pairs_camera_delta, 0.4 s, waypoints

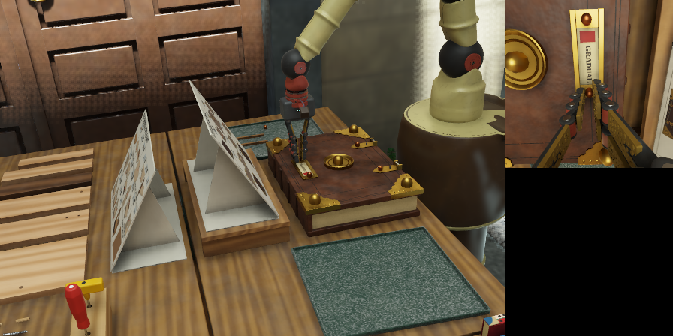R 140 -43 1678, 7 88 46, -97 17 -17, 11. Base. Camera 1720, -7 -88 -46

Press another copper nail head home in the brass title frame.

position x=+3 y=+7 z=+4 rotation rx=+0.0 ry=+0.0 rz=-0.1 grip=-11 | base forward=+0 left=+0 turn_left=+0.0
